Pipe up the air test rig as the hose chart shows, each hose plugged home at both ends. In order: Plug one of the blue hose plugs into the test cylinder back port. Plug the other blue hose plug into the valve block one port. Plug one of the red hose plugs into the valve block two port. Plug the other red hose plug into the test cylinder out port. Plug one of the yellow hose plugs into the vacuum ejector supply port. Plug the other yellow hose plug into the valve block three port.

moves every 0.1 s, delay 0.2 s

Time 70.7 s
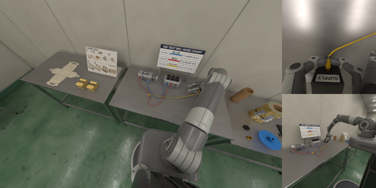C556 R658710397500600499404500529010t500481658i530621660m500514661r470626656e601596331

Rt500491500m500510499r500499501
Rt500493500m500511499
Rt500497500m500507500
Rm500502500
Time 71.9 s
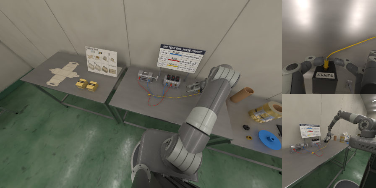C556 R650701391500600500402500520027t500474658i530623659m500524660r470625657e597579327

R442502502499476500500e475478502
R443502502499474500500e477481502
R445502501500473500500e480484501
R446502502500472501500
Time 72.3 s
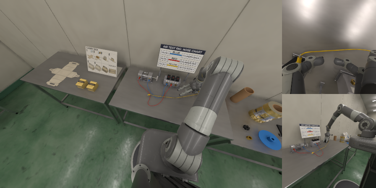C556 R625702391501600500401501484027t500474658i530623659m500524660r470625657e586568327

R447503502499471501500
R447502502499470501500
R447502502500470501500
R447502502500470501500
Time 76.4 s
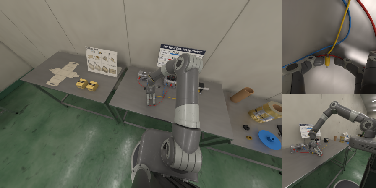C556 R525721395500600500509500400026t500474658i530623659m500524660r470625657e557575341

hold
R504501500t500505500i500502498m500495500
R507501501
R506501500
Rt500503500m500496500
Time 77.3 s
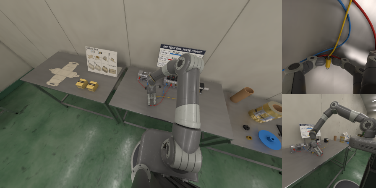C556 R527721395500600500509500400013t500479658i530622659m500516660r470625657e558575341

Rt500507496i500500499m500488494r500496503
Rt500514492i500497503m500477486r500493506
R500497500t500520488i500494505m500470479r500493506
R500492501i500492507r500492506
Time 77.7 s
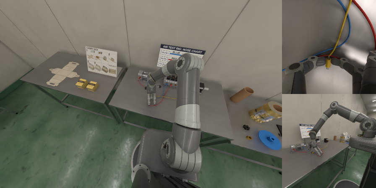C556 R527721395500600500509500400009t500481657i530621660m500513659r470624658e558575341

R500484500499501500500t500519489i500491507r500492506
R500475499498504500500i500493505m500471480r500492506
R503468501496511500500i500495503r500492505
R509467502492517500500t500519488i500497502r500492505
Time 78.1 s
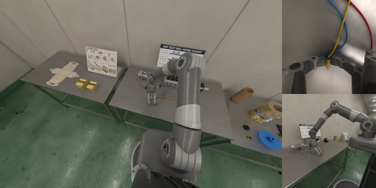C556 R527716395500600499507499400006t500482657i530612667m500512659r470615665e559571338

R523475503489524501500i500496502r500492505
R535486504486530503500i500495503r500492505
R542493504485533505500r500492505
R544497504486534507500i500495503r500492504
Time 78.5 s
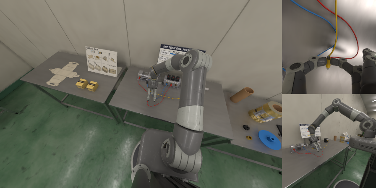C556 R534703395497599487477487404006t500483657i530607671m500512659r470605671e565570337

R543499503487534509500
R543499503488534511500
R543500502489534512500r500497501
R542500501491534513500
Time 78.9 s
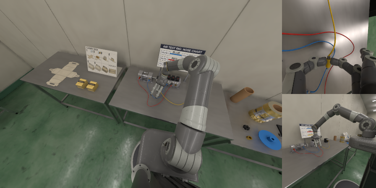C556 R552702397474593474436463433006t500483657i530602674m500512659r470597676e581579336

R543500501493534514500
R544500501496534515500
R546501500498533515500
R546502501499531514500
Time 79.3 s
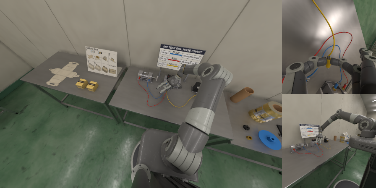C556 R570701398444581484422442478006t500483657i530601674m500512659r470594676e601587328

R543505505501528513500
R538510510502523510500
R525516516502515506500
R512519520502508503500
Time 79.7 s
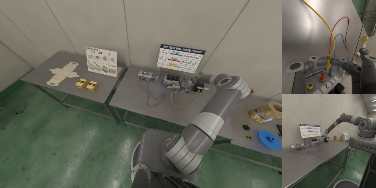C556 R589702400428568513433427513006t500483657i530601674m500512659r470594676e616596317

R504515516501503501500
R501510509
R500504504
hold
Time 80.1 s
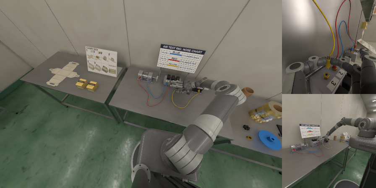C556 R595709407426564521439423519006t500483657i530601674m500512659r470594676e617606318

hold
hold
Ri500508494r500508496
Ri500516490r500519490
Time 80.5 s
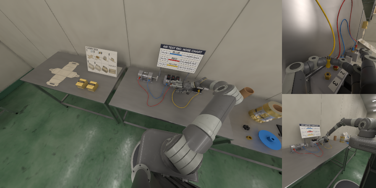C556 R595709408427564522438423518006t500483657i530601674m500512659r470594676e617606319

Ri500518488r500519489
Ri500517487r500518488
Ri500508493r500517487
Ri500507494
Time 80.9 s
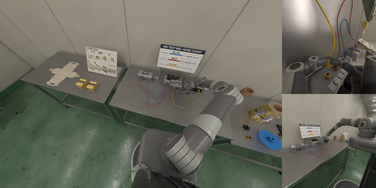C556 R595709408427564522438423518006t500483657i530619662m500512659r470614666e617606319

Ri500506494
hold
hold
R501500503
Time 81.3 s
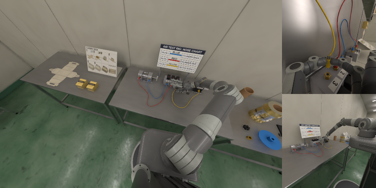C556 R595709408427564522438423518006t500483657i530623658m500512659r470626656e617606319

R503500506501499500500
R503500508501498500500
R503499509
R503500508
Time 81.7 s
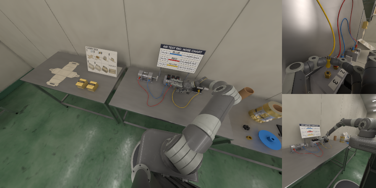C556 R596709410426564521438423517006t500483657i530623659m500512659r470626656e616609320

R502500506
R501500506
R502499506
R502499505
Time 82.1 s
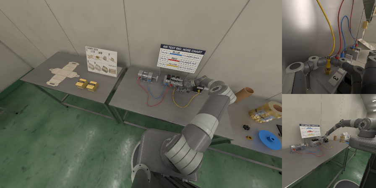C556 R597709413426564521438423517006t500483657i530623659m500512659r470626656e614612323

R502499506501500499500
R502499508
R502498509
R503498510
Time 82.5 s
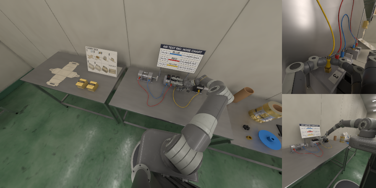C556 R597709415426564521438424516006t500483657i530623659m500512659r470626656e613614324

R503498511
hold
R503497507
R503498507
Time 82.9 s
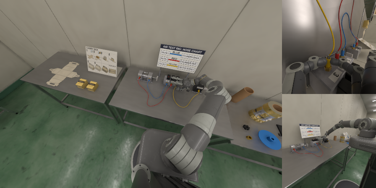C556 R598709417427565521438424516006t500483657i530623659m500512659r470626656e612615325

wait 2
R501499502
R500500498
R499501498
hold
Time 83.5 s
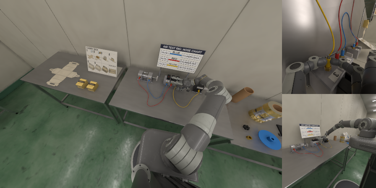C556 R598709416427564522438424516006t500483657i530623659m500512659r470626656e613614324

hold
Rt500514491i500504496m500477485
Rt500505497i500502499m500491496
Rt500499500i500501500m500500501r500501500
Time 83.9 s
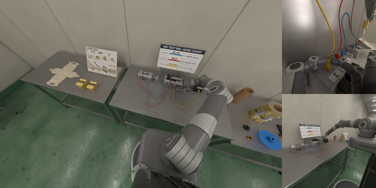C556 R597709416427565521437424516006t500483657i530623659m500512659r470626656e613614324

Rt500498500m500501500r500501500
Rt500497500m500502500
Rt500496499i500499501m500503499
Rt500491500i500501499m500509500r500499501
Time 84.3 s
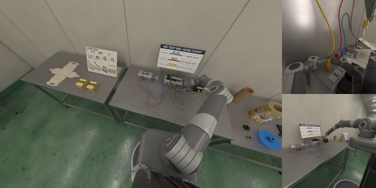C556 R597709416427565521437424516011t500480657i530623658m500515660r470626656e613614324

Rt500493500m500510500
Rt500496501
Rt500500501i500502498m500502501
R501499500m500499500
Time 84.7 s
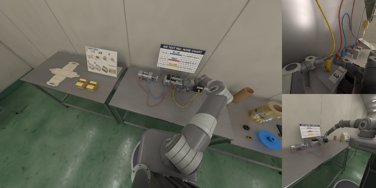C556 R597710415427565521438424516027t500474657i530622659m500524660r470625657e613614324

R503496498
R505492495i500503497
R504483492499500498500
R501473490498500496500
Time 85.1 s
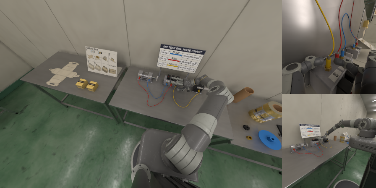C556 R599708414427565521437424516026t500474658i530622659m500523660r470625657e614612323

R493464490497500490500i500504496e498444490
R484459491495500485500e493434484
R476459493494500481500e486436486
R473462495494500479500e473439493
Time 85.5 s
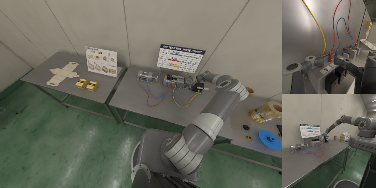C556 R596694410437575519427434520026t500474658i530622659m500523660r470625657e613589317

R470464497493500478500e457440501
R468464497492500477500
R466463497492500477500
R466462497493500477500
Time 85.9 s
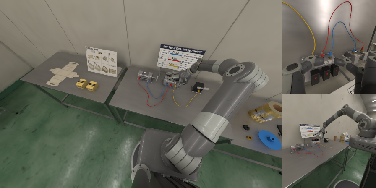C556 R584678408466593511410464526026t500474658i530622659m500523660r470625657e596563316

R467463496493500480500
R468465497494501484500
R473470497496500489500
R479476497497500494500
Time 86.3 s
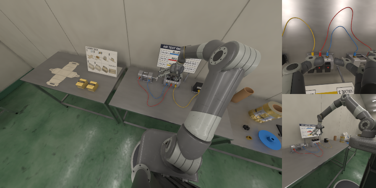C556 R570662406495600502404494529026t500474658i530622659m500523660r470625657e572548317

R486483498
R492490500
R495495500
R497498500
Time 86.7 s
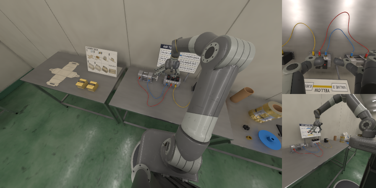C556 R563654405500600500404500529026t500474658i530622659m500523660r470625657e565544315

hold
hold
hold
hold
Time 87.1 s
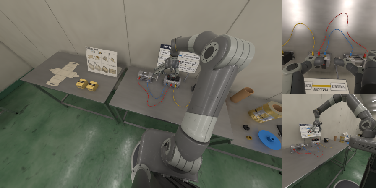C556 R562653405500600500404500529026t500474658i530622659m500523660r470625657e565544315

hold
hold
hold
hold
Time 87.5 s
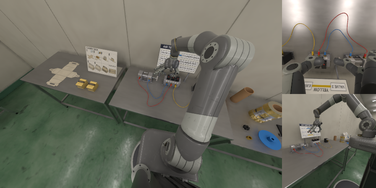C556 R562653405500600500404500529026t500474658i530622659m500523660r470625657e565544315

hold
hold
hold
hold
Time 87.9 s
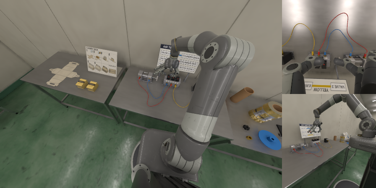C556 R562653405500600500404500529026t500474658i530622659m500523660r470625657e565544315

done
